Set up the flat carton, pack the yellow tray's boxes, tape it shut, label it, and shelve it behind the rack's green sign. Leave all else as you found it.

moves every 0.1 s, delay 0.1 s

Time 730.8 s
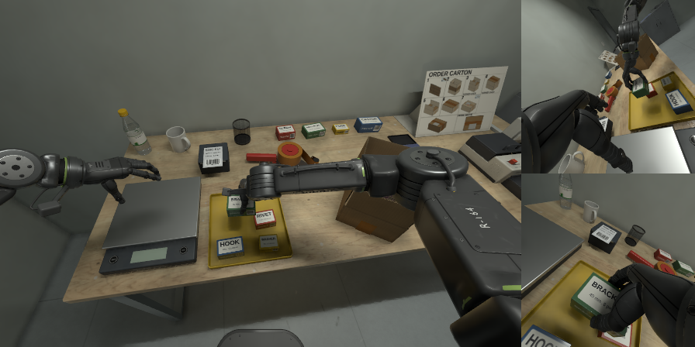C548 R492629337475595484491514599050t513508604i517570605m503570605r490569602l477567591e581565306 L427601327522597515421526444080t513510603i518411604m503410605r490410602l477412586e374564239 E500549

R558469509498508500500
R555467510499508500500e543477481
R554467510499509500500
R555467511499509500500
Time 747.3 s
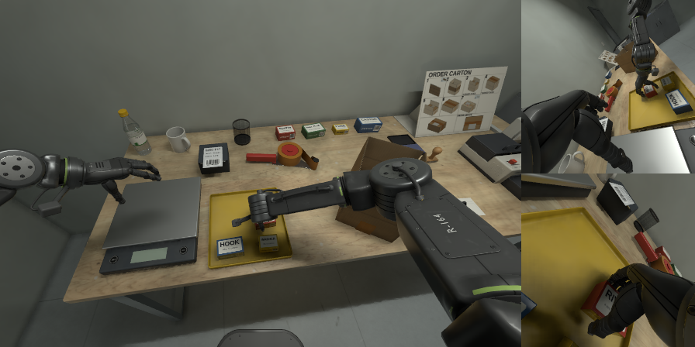C548 R502657337513598489481514597065t512500604i517579605m503578605r489578602l477579590e567575307 L427601327521597515421526444080t513510603i518411604m503410605r490410602l477412586e374564239 E500549

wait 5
R502499499
hold
hold
hold
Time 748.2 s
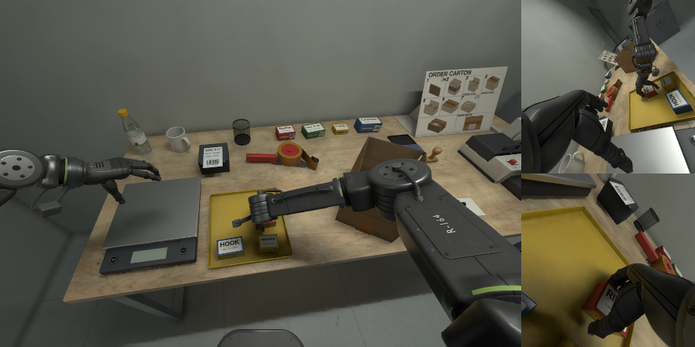C548 R502657337513599489481513597065t512500604i517579605m503578605r489578602l477579590e568576307 L427601327521597515421526444080t513510603i518411604m503410605r490410602l477412586e374563239 E500549

hold
Rt500504500i500497500m500496500r500496500l500497501
Rt500505500i500495500m500495500r500495500l500495502
Rt500505500i500495500m500495500r500495500l500496501
Rt500505500i500495500m500495500r500495500l500494501
Rt500505500i500495500m500495500r500495500l500495500
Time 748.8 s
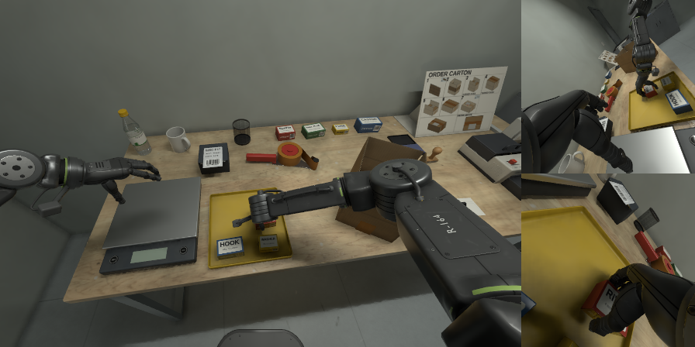C548 R502657337513599489481513597056t512505604i517574605m503573605r489574602l477574592e568576307 L427601327521597515421526444080t513510603i518411604m503410605r490410602l477412586e374564239 E500549

Rt500505500i500495500m500495500r500495500l500498499
Rt500505500i500495500m500495500r500495500
Rt500499500i500495500m500498500r500495500
Rt500501500i500499500m501500500r500495500l499498499
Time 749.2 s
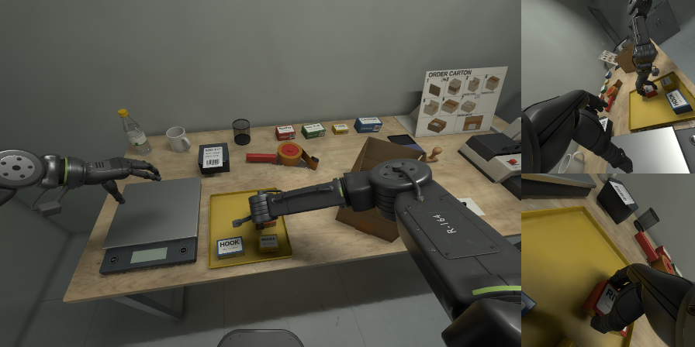C548 R502657337513599489481513597048t512508604i517569605m503569605r489568602l478570592e568576307 L427601327521597515421526444080t513510603i518411604m503410605r490410602l477412586e374563239 E500549

Rt501515499i500494500m500497500r500499500l499495500
Rt502530495i500489499m500494499r500498500
Rt503536491i500484497m500492498r500497499
Rt502533491i500483497m500491498r501495499
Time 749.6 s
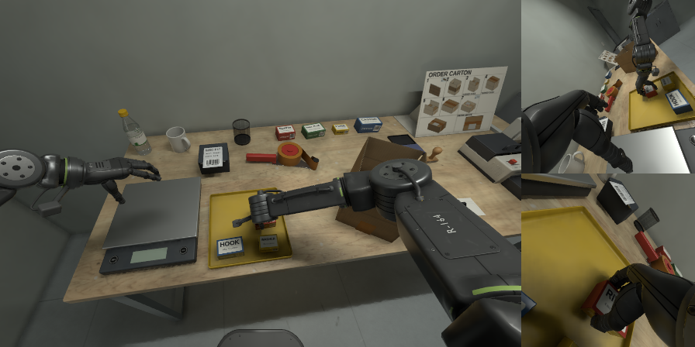C548 R502657337513599489481513597045t513510605i517568606m503568605r489568602l477566592e568576307 L427601327521597515421526444080t513510603i518411604m503410605r490410602l477412586e374564239 E500549

Rt501534491i500480496m501489498l501497500
Rt501533491
hold
Rt500534490i499481496
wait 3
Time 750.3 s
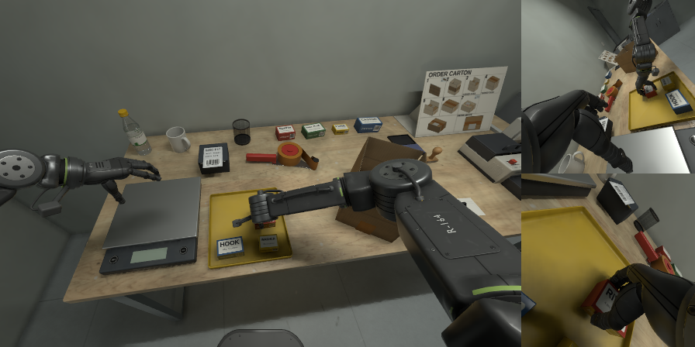C548 R502657337513599489481513597045t514511605i517568605m504568605r490567602l477565592e568576307 L427601327521597515421526444080t512510603i518411604m503410605r490410602l477412586e374563239 E500549

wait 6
R502497500t499534490
R502494500
R502488500
R502481499
R501474498
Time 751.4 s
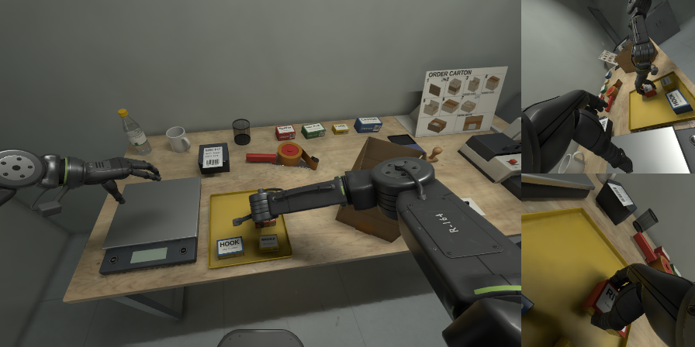C548 R502654337513599489481513597045t513511605i517568605m504568605r490567602l477565592e569574307 L427601327521597515421526444080t512510603i518411604m503410605r490410602l477412586e374563239 E500549

R501467498
R503462499499501500500e508477504
R509460500499503500500
R521459502499506500500e517462503
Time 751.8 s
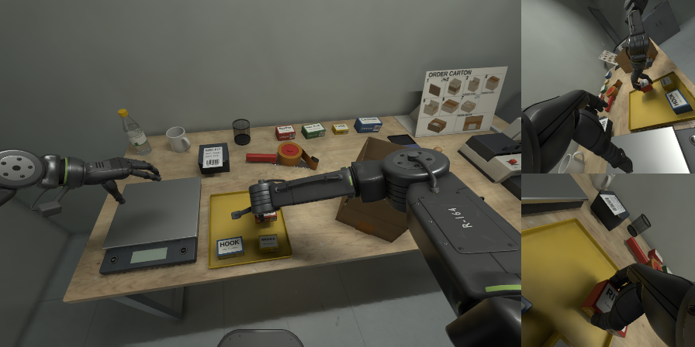C548 R503643337513599488482514597045t513511605i517568605m504568605r490567602l477565592e572568308 L427601327521597515421526444080t512510603i518411604m503410605r490410602l477412586e374564239 E500549

R534459503499507500500t498534490l500498500
R546461504499508500500e536462494
R554463504498508500500
R558464505498509500500
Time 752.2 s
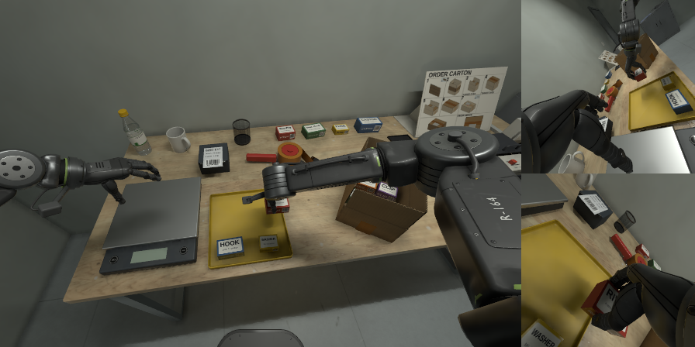C548 R515630338511598487490514598045t512510605i517567605m504568605r490567602l477566592e583555307 L427600327521597515421526444080t512510603i518411604m503410605r490410602l477412586e374563239 E500549

R557463506498509500500e544468479
R555463507499509500500e536464479
R552463507499510500500
R551464506498511500500
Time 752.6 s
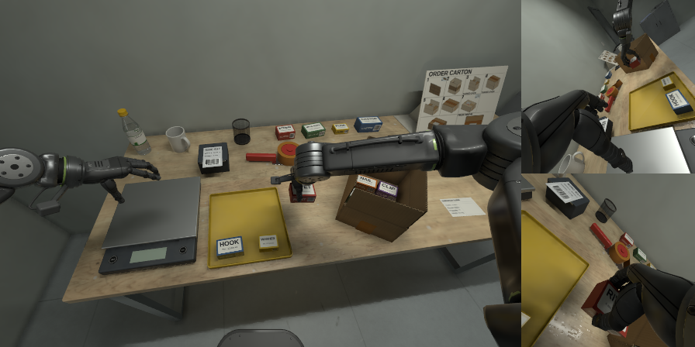C548 R533619341509598484500516599045t511510605i517567605m504568605r490567602l477566592e596545300 L427601327521597515421526444080t513510603i518411604m503410605r490410602l477412586e374563239 E500549

R552466504498511500500
R554469503498511500500e532485471
R554472503498511500500t501534491i501482497r500496500
R554478504498511499500
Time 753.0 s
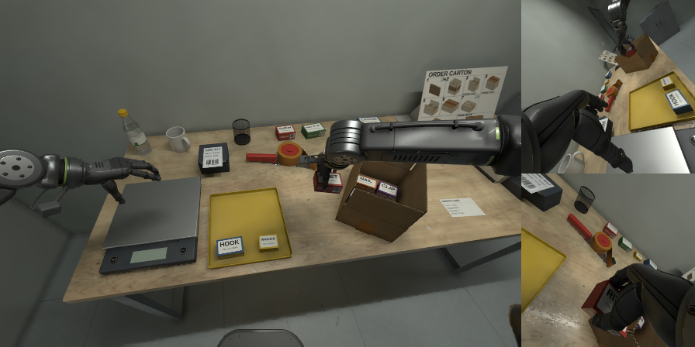C548 R550608342507598481513518598045t511510605i517567605m504568605r490567602l477566592e608540290 L427601327521597515421526444080t513510603i518411604m503410605r490410602l477412586e374563239 E500549

R553484505499511499500
R552490507499510499500
R552492508499509500500
R553495508499509500500e515502480
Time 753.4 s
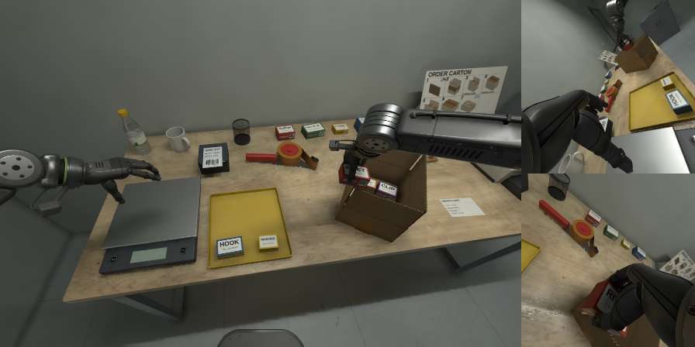C548 R567604345504598479524519595045t512510605i518567605m504568605r490568602l477566591e615540282 L427601327521597515421526444080t512510603i518411604m503410605r490410602l477412586e374563239 E500549

R553497508499509500500
R551498507499509500500t502534490
R549497507499508499500
R549496506499508499500
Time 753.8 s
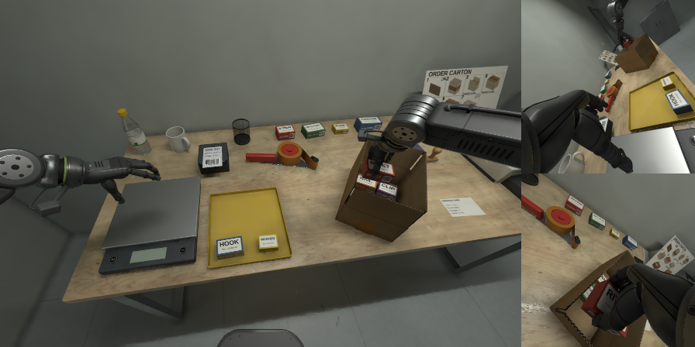C548 R583603348502597477533521592044t512510605i519567605m504568605r490568602l477566591e620541275 L427600327521597515421526444080t512510603i518411604m503410605r490410602l477412586e374563239 E500549

R551496505499508499500
R552496504499508500500e507501488
R552496503499508500500
R545497503499507500500
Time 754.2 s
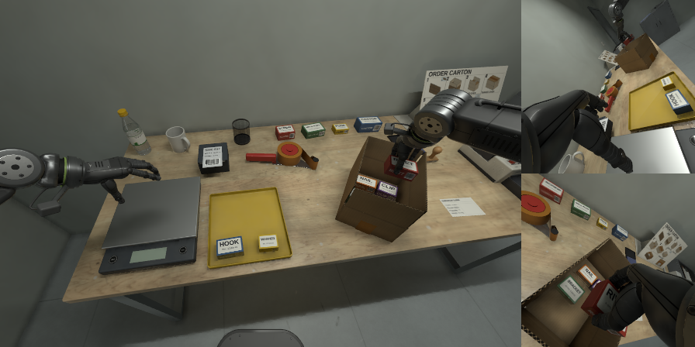C548 R600602350500597476541522588044t512511605i519567605m504568605r490568602l477566591e622542271 L427600327521597515421526444080t512510603i518411604m503410605r490410602l477412586e374563239 E500549

R534498503500506499500
R520499502
hold
hold
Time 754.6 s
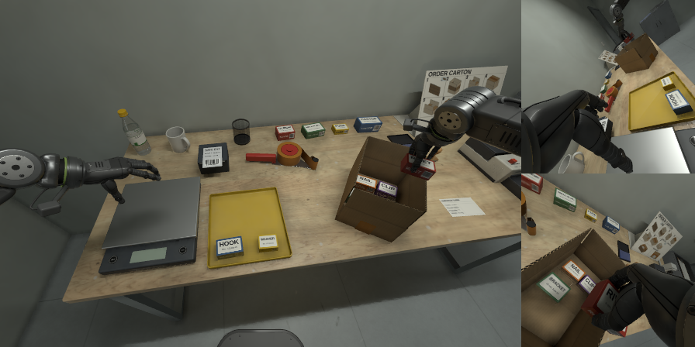C548 R609602351499597475546522586044t512511605i519567605m504568605r490568602l477566591e623543270 L427601327521597515421526444080t513510603i518411604m503410605r490410602l477412586e373563239 E500549

hold
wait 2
Rt503534490i499482496r500495499
hold
hold
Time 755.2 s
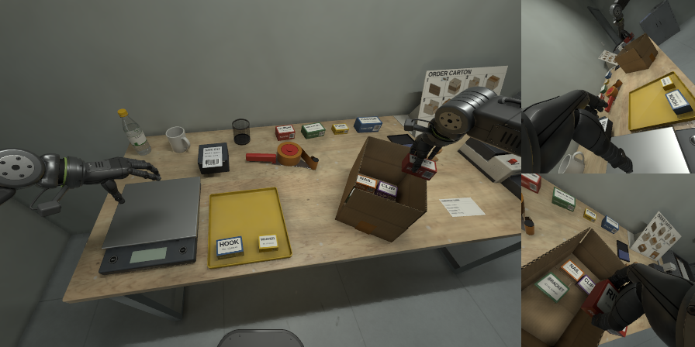C548 R609602351499597476546522586044t513511605i518567605m504568605r490567602l477566591e623543270 L427601327521597515421526444080t512510603i518411604m503410605r490410602l477412586e373563239 E500549

hold
R499498498
hold
hold
R500499499
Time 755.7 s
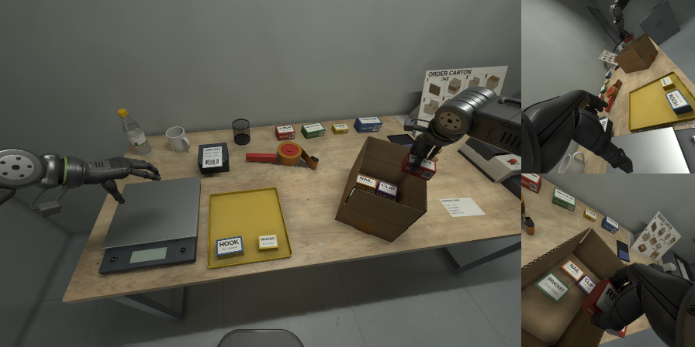C548 R609602351499597476546522586044t514511605i518568605m504567605r489567602l477565591e623543270 L427601327521597515421526444080t513510603i518411604m503410605r490410602l477412586e373563239 E500549

Rt500533490m500489497l500497500
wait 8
Rt499534491i499482497l501497500
hold
hold
hold
hold
hold
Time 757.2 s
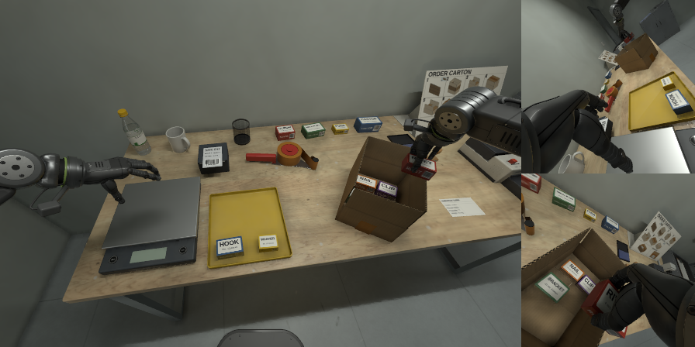C548 R609602351499597476546522586044t513510605i517567605m504567605r489567602l477564591e623543270 L427601327521597515421526444080t513510603i518411604m503410605r490410602l477412586e373563239 E500549

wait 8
Rt499534490m500490498r501496500l501498500
R500500499
R499509498
R499521498
R499537498
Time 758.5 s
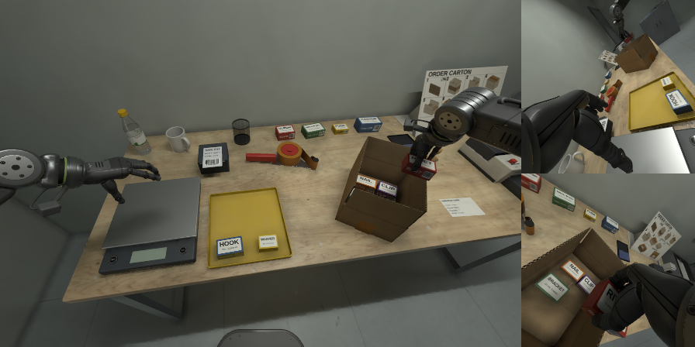C548 R609604351499597476546522586044t512510604i517567605m503567605r490567602l477565591e623544270 L427601327521597515421526444080t513510603i518411604m503410605r490410602l477412586e374563239 E500549

R500548498e496511510
R499555498 Le501502501
R498555498
R499553498
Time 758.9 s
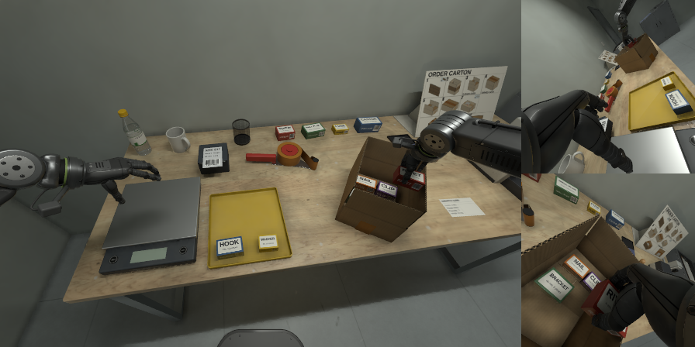C548 R608620351499597475546523586044t512510604i517567605m503567605r490567602l477565591e621548273 L427601327521597515421526444080t513510603i518411604m503410605r490410602l477412586e374564239 E500549

R500549498
R500546498
R500544499
R500540499
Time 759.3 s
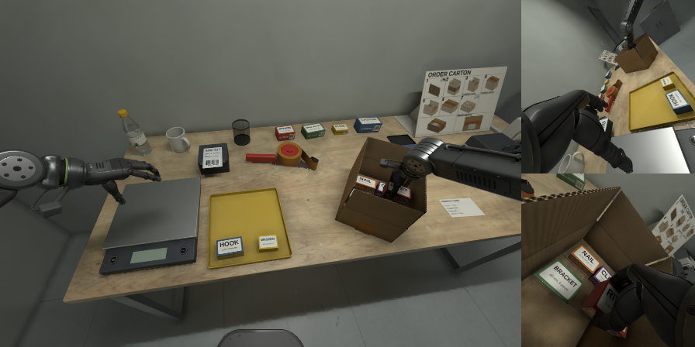C548 R609637350499597475546523586044t512510604i517567605m503567605r490567602l477565591e619554277 L427601327521597515421526444080t513510603i518411604m503410605r490410602l477412586e374565239 E500549

R500537499e489514515
R500533499
R500529499l500497500
R500524499
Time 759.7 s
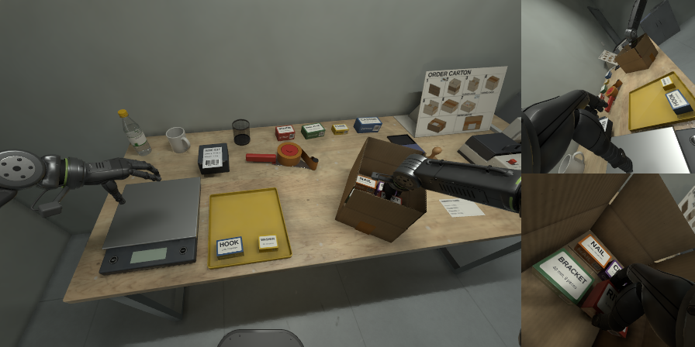C548 R608649351499597475546523586044t512510604i517567605m503567605r490567602l477565591e616559281 L427601327521597515421526444080t512510603i518411604m503410605r490410602l477412586e374565239 E500549

R499518499
R500512499
R499507499
hold
